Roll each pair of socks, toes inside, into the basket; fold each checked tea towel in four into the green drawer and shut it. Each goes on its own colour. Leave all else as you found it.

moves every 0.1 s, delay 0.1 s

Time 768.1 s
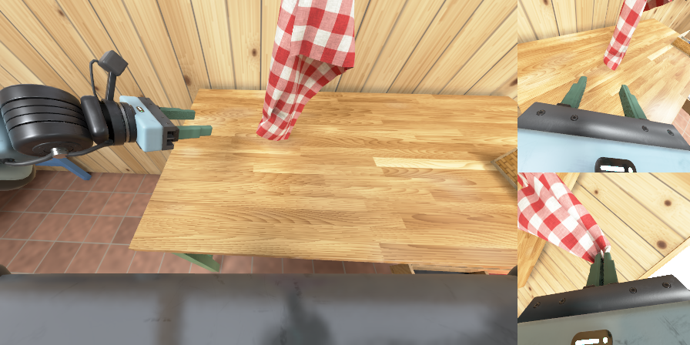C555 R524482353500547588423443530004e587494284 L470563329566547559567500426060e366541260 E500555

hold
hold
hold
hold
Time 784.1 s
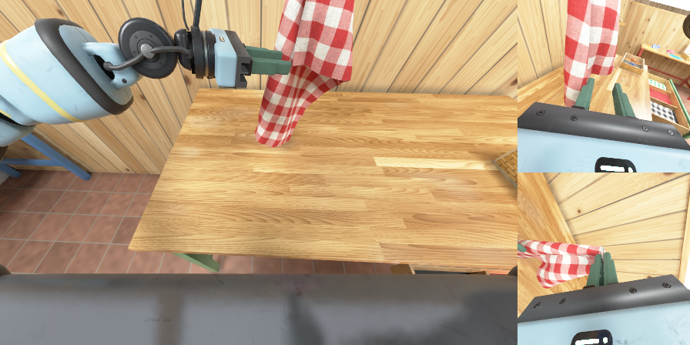C555 R524482352501546589509412546004e585499288 L515537340594519527527500404034e396540290 E500555

L508504504500500499500e508506504
L506502507e507505503
L504501509e508506504
L501502511e507508503
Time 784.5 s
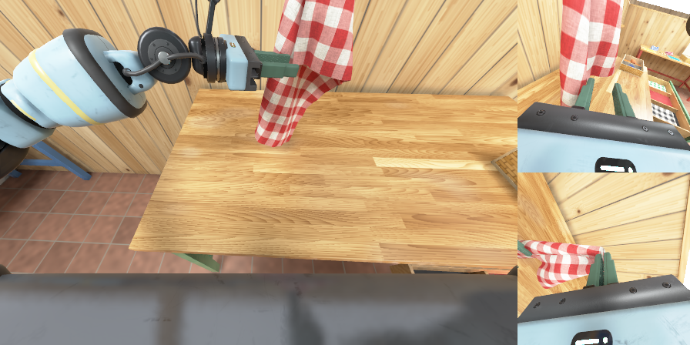C555 R524482352501546589509412546004e585499288 L519539342595517526527500404034e399543292 E500555

L499500512e505506502
L498499511e504505502
L498501507e502504501
Le501501500
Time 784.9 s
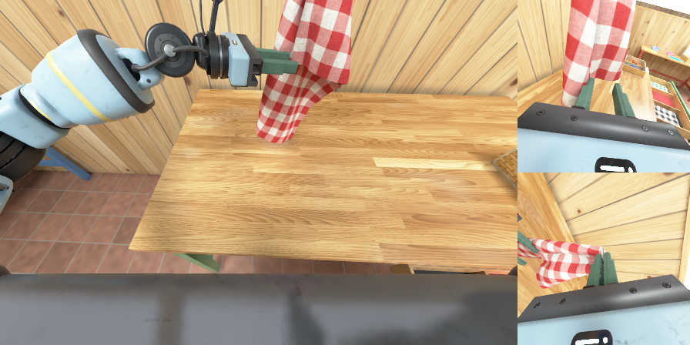C555 R524482353501546589509412546004e585499288 L519540347595517526527500404034e402546293 E500555

hold
hold
hold
hold
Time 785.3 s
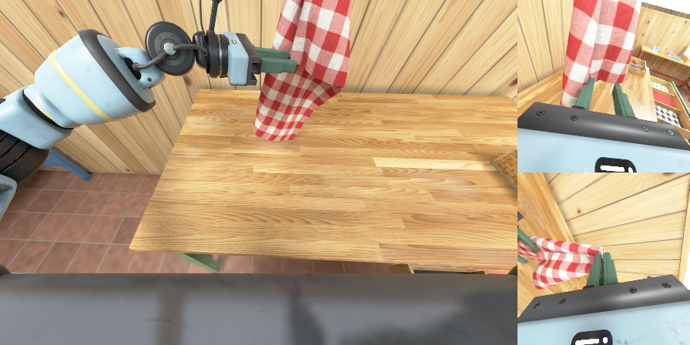C555 R524482353501546589509412546004e586499288 L518540348595517526527500404034e402546293 E500555

hold
hold
hold
hold
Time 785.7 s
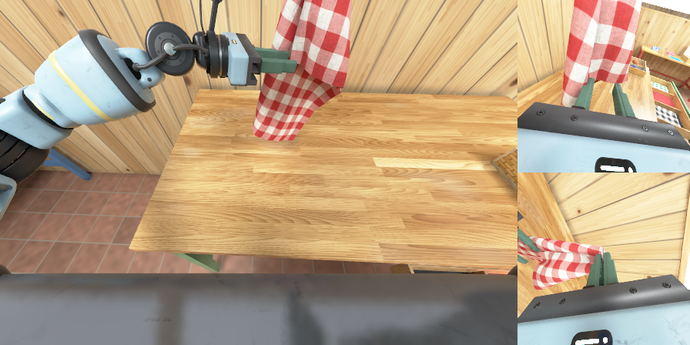C555 R524482353501546589509412546004e586499288 L518540348595517526527500404034e402546293 E500555

hold
hold
hold
hold
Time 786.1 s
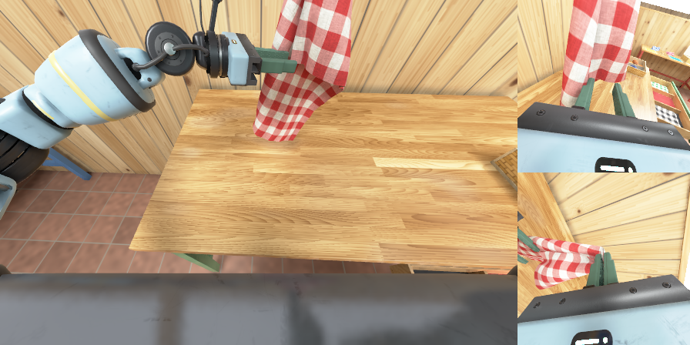C555 R524482353501546589509412546004e586499288 L518540348595517526527500404034e402546293 E500555

hold
hold
hold
hold
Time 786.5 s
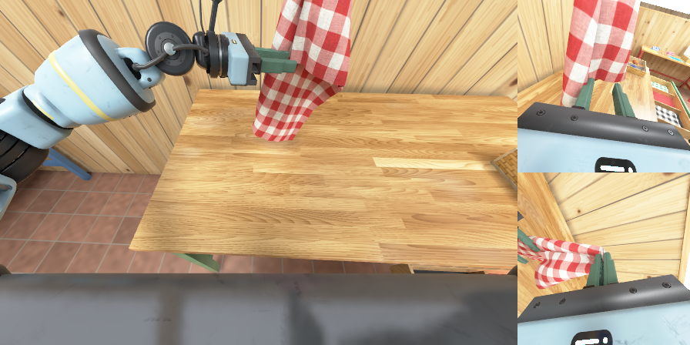C555 R524482353501546589509412546004e586499288 L518540348595517526527500404034e402546293 E500555

hold
hold
hold
hold
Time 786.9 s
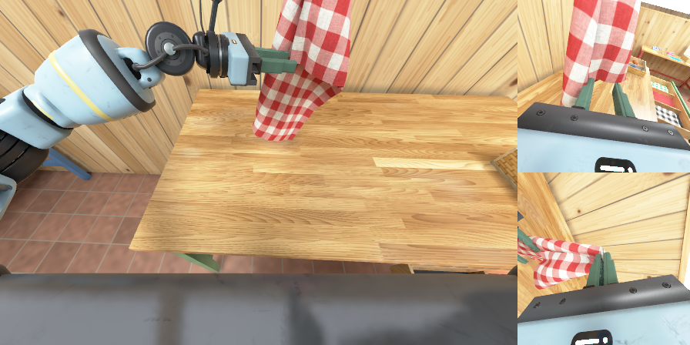C555 R524482353501546589509412546004e586499288 L518540348595517526527500404034e402546293 E500555

hold
hold
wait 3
L499500504
L498500509
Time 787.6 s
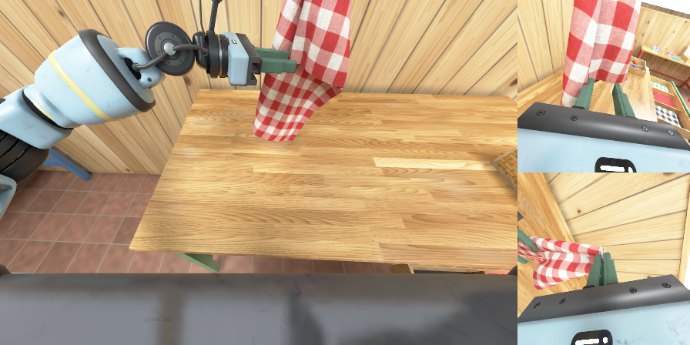C555 R524482353501546589509412546004e586499288 L518540348595517526527500404034e402546293 E500555

L498500511
L498500511
L498499511
L498499509
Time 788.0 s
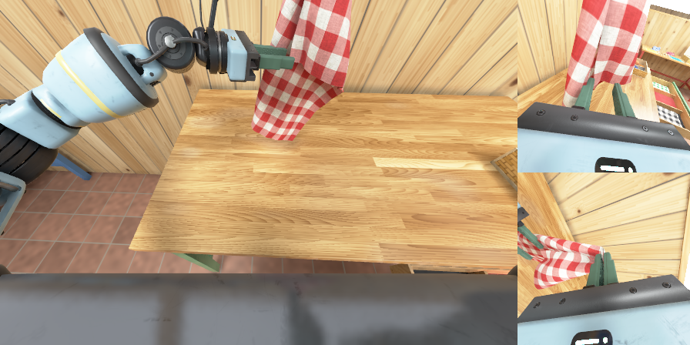C555 R524482353501546589509412546004e586499288 L517540352595517526527500404034e404548294 E500555

L499500505
hold
hold
hold
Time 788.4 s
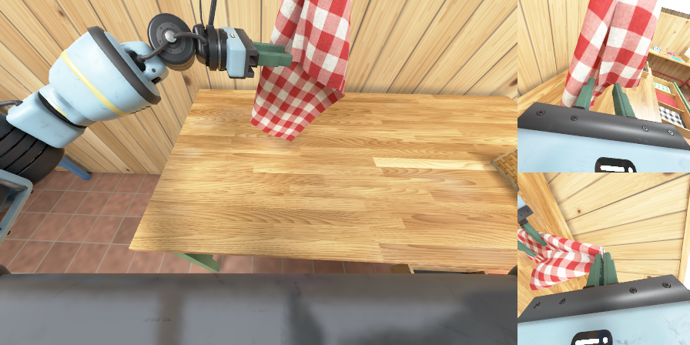C555 R524482353501546589509412546004e586499288 L517540354595517526527500404034e405549294 E500555

hold
hold
hold
hold
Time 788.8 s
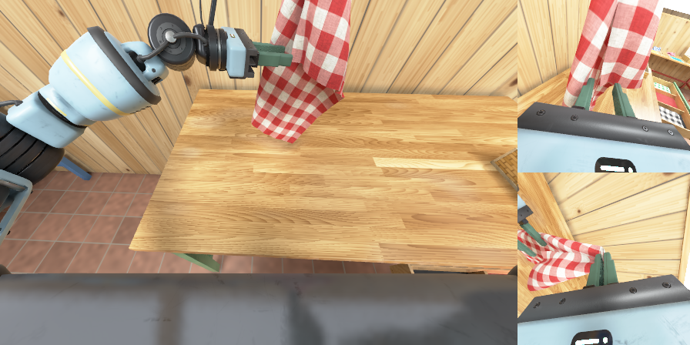C555 R524482353501546589509412546004e586499288 L517540354595517526527500404034e405549294 E500555

hold
hold
hold
hold
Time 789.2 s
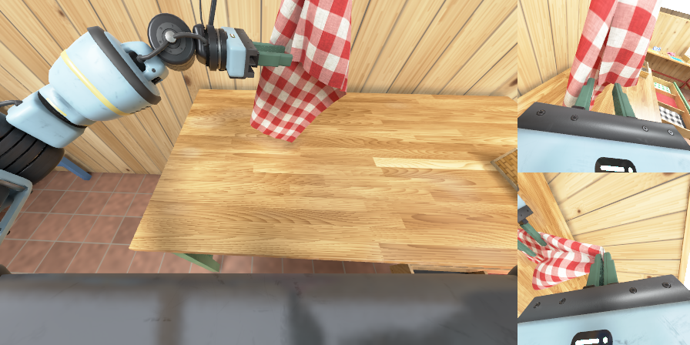C555 R524482353501546589509412546004e586499288 L517540354595517526527500404034e405549294 E500555

hold
hold
hold
hold
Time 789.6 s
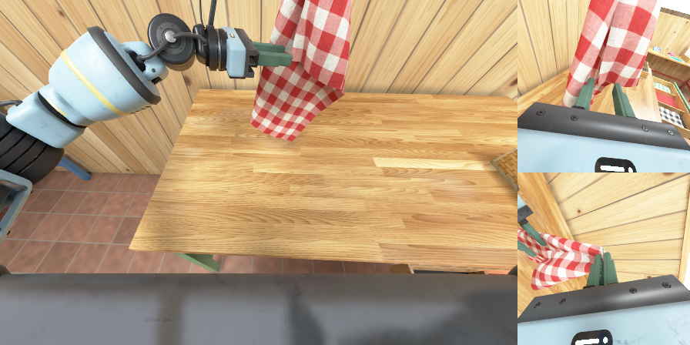C555 R524482353501546589509412546004e586499288 L517540354595517526527500404034e405549294 E500555

hold
hold
hold
hold
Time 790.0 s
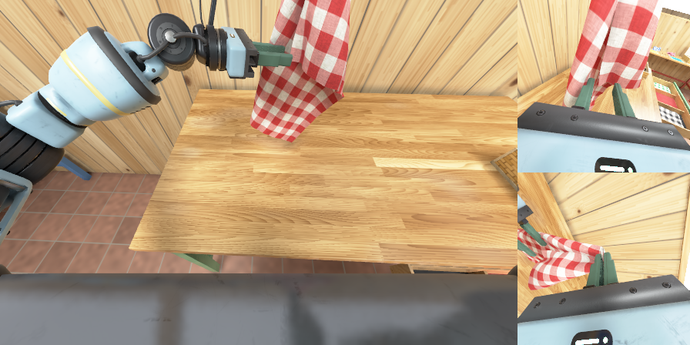C555 R524482353501546589509412546004e586499288 L517540354595517526527500404034e405549294 E500555

hold
hold
hold
hold
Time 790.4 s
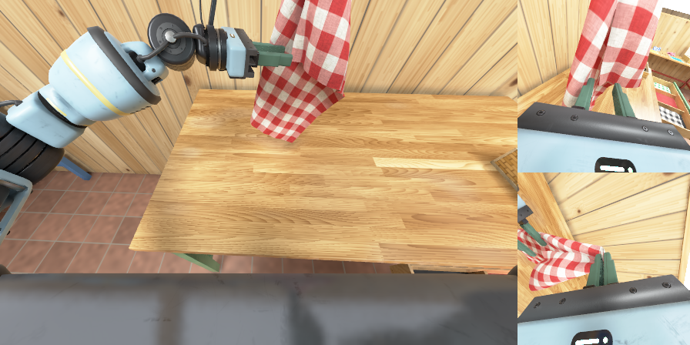C555 R524482353501546589509412546004e586499288 L517540354595517526527500404034e405549294 E500555

hold
hold
hold
hold
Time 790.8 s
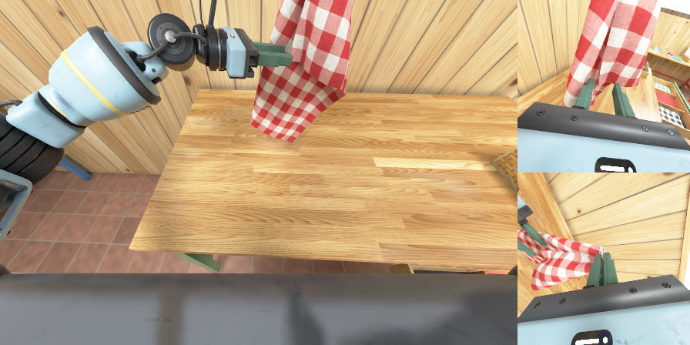C555 R524482353501546589509412546004e586499288 L517540354595517526527500404034e405549294 E500555

hold
hold
hold
hold
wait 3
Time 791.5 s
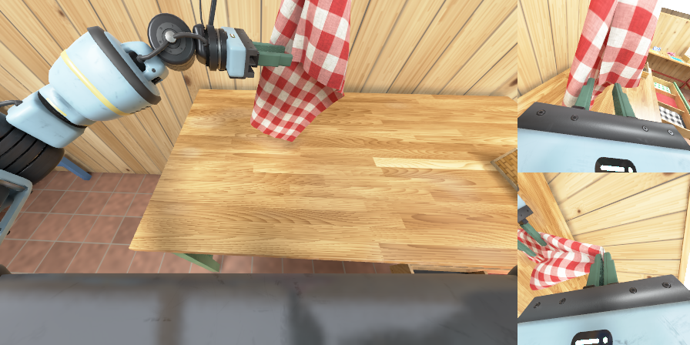C555 R524482353501546589509412546004e586499288 L517540354595517526527500404034e405549294 E500555

hold
hold
hold
L504500501501503500500
L508501502501505500500
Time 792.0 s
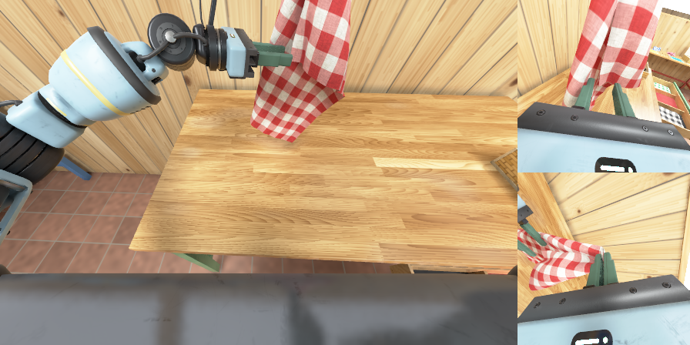C555 R524482353501546589509412546004e586499288 L517540354595517526526500404034e405549294 E500555

L509503502500505501500
L509503502500504501500
L508501502500504500500
L508500501500504500500
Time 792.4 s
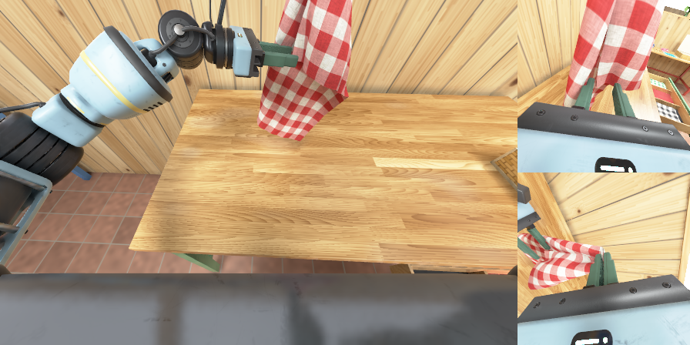C555 R524482353501546589509412546004e586499288 L521541355597518519519501402034e411552296 E500555

L509501502500504500500
L509502503500504500500
L506502502500503500500
hold
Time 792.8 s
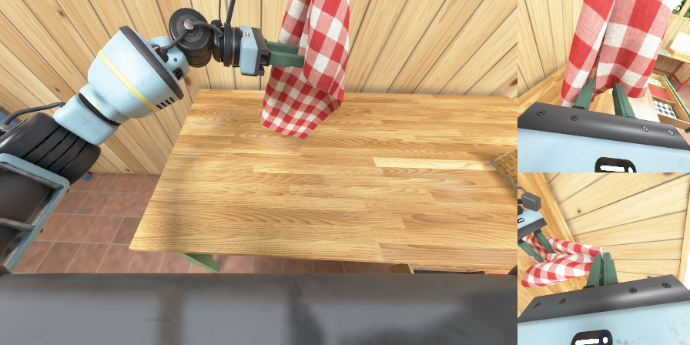C555 R524482353501546589509412546004e585499288 L525541356598518513513501401034e417553298 E500555

hold
hold
hold
hold
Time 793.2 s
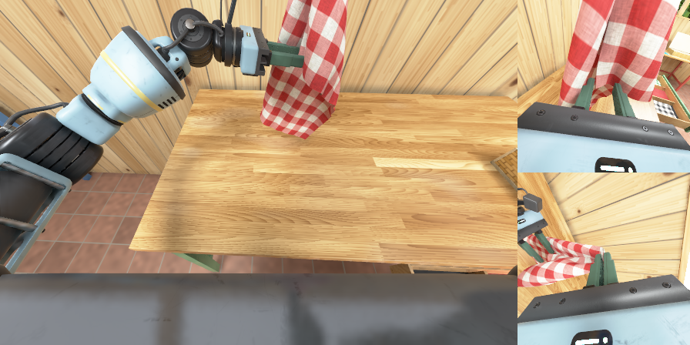C555 R524482353501546589509412546004e586499288 L525541356598518513513501401034e418553298 E500555

hold
hold
hold
hold
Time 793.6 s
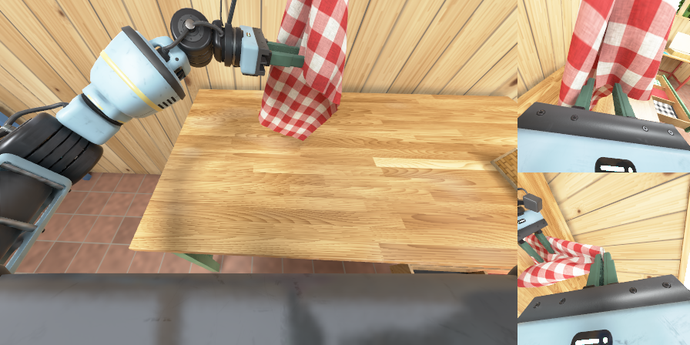C555 R524482353501546589509412546004e586499288 L525541356598518513513501401034e418553298 E500555

hold
hold
hold
hold
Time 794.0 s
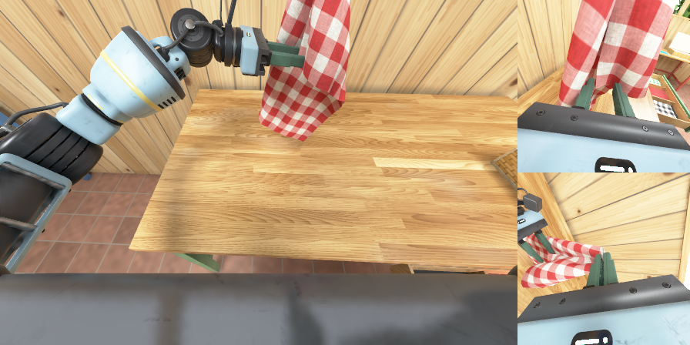C555 R524482353501546589509412546004e586499288 L525541356598518513513501401034e418553298 E500555

hold
hold
hold
hold
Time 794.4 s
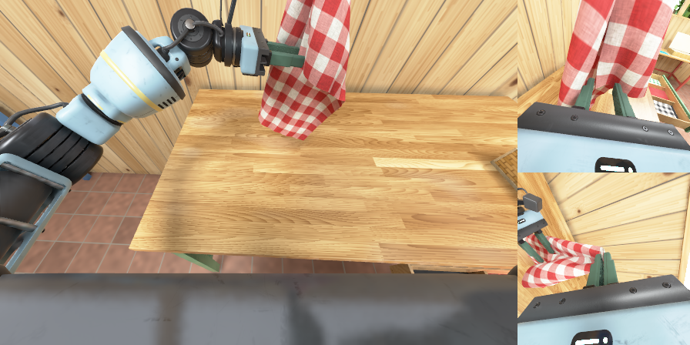C555 R524482353501546589509412546004e586499288 L525541356598518513513501401034e418553298 E500555

hold
hold
hold
hold
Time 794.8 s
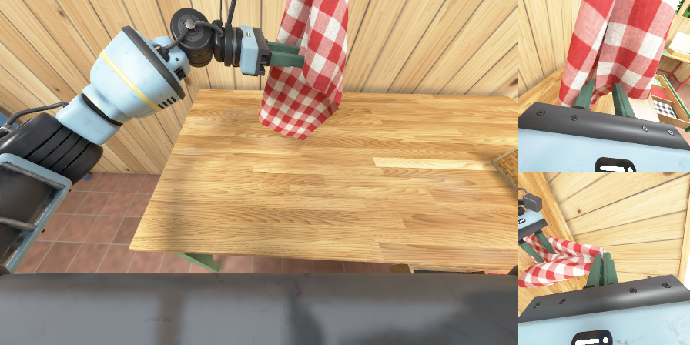C555 R524482353501546589509412546004e586499288 L525541356598518513513501401034e418553298 E500555

hold
hold
hold
hold
hold
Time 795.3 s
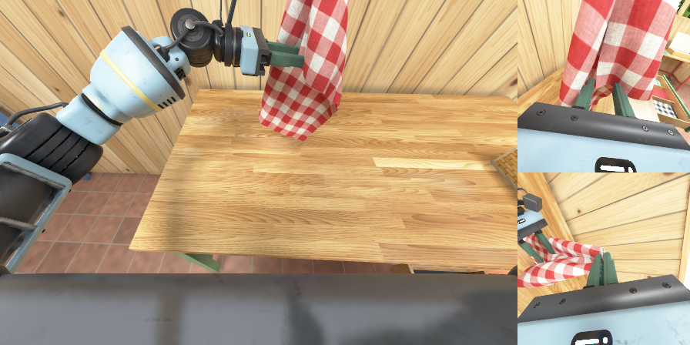C555 R524482353501546589509412546004e586499288 L525541356598518513513501401034e418553298 E500555

hold
hold
hold
hold
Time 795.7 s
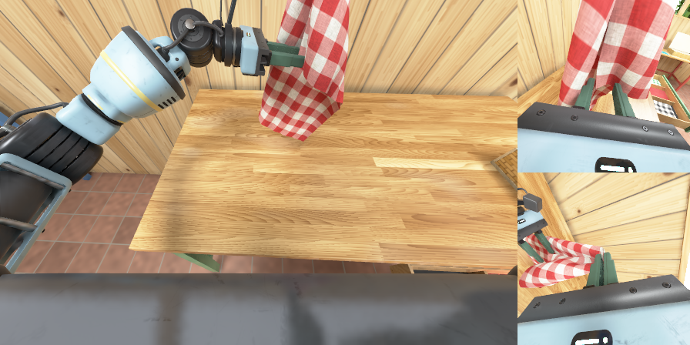C555 R524482353501546589509412546004e586499288 L525541356598518513513501401034e418553298 E500555

hold
hold
hold
L501500500500501500497
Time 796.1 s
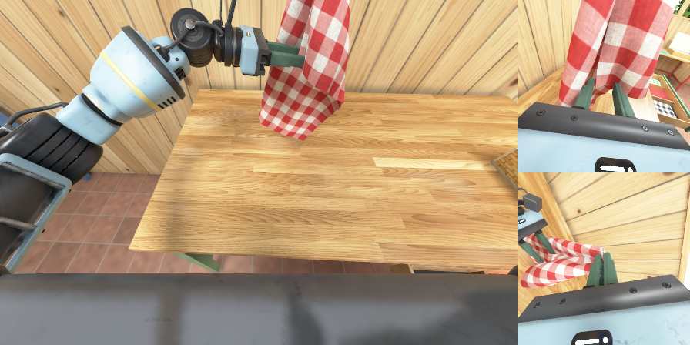C555 R524482353501546589509412546004e586499288 L525541356598518513513501401034e418553298 E500555

L503500500500502500491
L504500500500502500496
L504499500500502500497
L504499500
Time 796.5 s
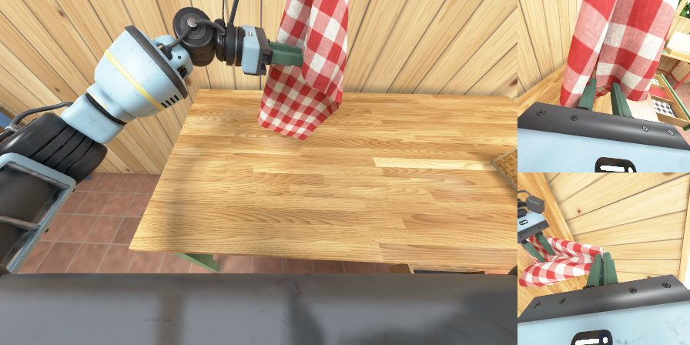C555 R524482353501546589509412546004e586499288 L526541356598518510510501401025e419553298 E500555

L503500500500502500500
L503500500500502500497
L503500500500502500492
L503499500
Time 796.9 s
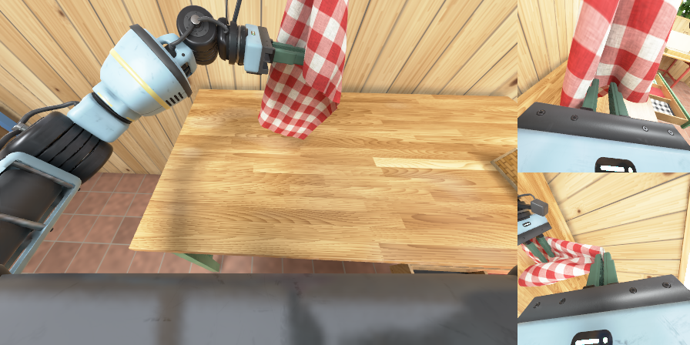C555 R524482353501546589509412546004e586499288 L527541356598518507508500400014e422553299 E500555

L503499500500502500500
L503499500500502500497
L503499500500502500495
L503500500
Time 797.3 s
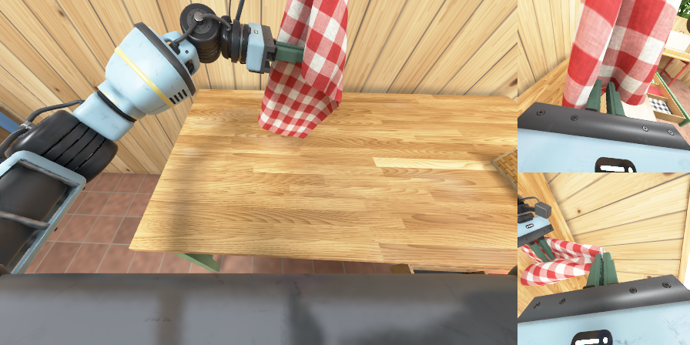C555 R524482353501546589509412546004e586499288 L529541356598518505505500400007e424553299 E500555

L503500500500502500500
hold
L501500500
hold
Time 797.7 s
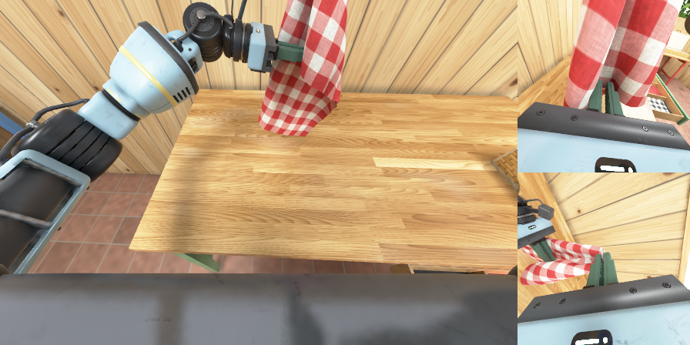C555 R524482353501546589509412546004e585499288 L530541356598518503503500400007e426553300 E500555

hold
hold
hold
hold
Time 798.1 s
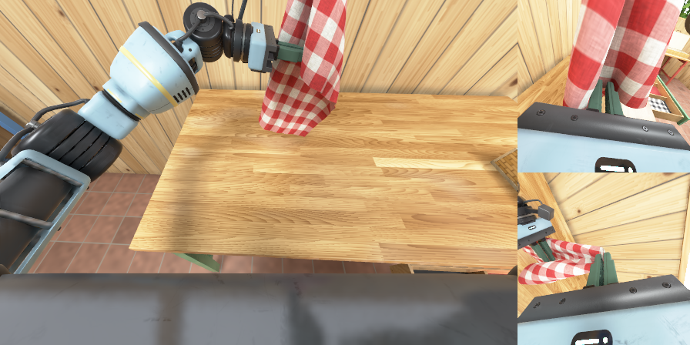C555 R524482353501546589509412546004e586499288 L530541356598518503503500400007e426553300 E500555

hold
hold
hold
hold
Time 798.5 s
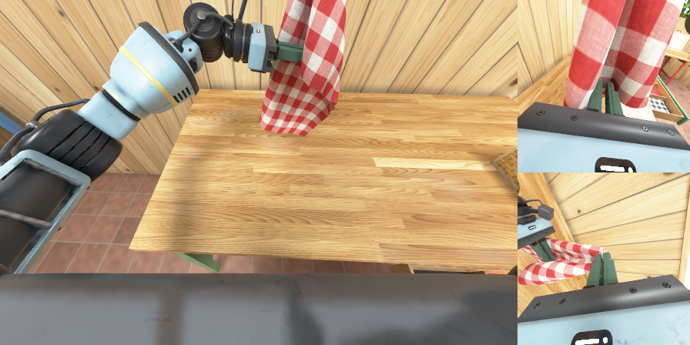C555 R524482353501546589509412546004e586499288 L530541356598518503503500400007e426553300 E500555

hold
hold
L493499499
L487498499500500499505
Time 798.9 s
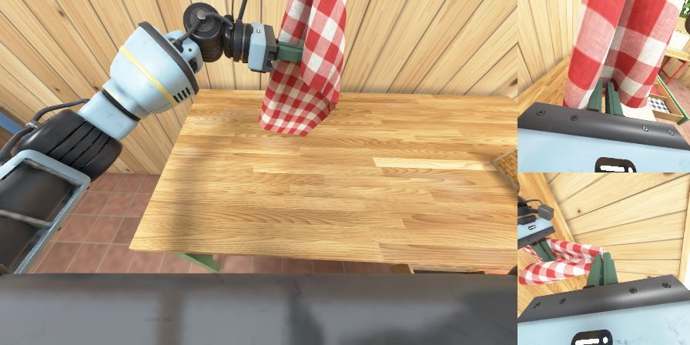C555 R524482353501546589509412546004e586499288 L529541356598518503503500400007e426553300 E500555

L485497499
L487497498
L487497497
L488498496500500500515
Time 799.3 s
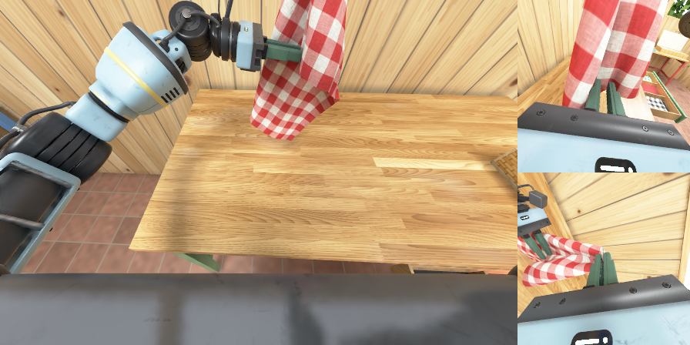C555 R524482353501546589509412546004e586499288 L523539356599517503503500400012e421554299 E500555

L489498494
L491499492500500500513
L492499491
L493499490500500500513
